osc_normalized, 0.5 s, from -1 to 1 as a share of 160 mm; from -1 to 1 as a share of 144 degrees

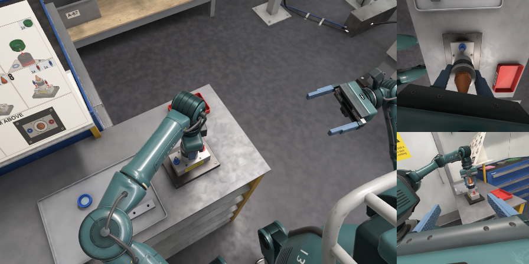R 365 -256 215, 23 97 -10, 97 -23 -2, 110. L 494 84 116, 0 0 -100, 96 -26 0, 51. Base. Camera 190 246 845, 40 -25 -88, -50 -87 2

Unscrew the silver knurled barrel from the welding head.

[0.000, 0.000, 0.000, 0.000, 0.000, 0.000, -1.00, -0.001, 0.000, 0.002, -0.001, 0.000, 0.184, 0.25, 0.000, 0.000, 0.000]
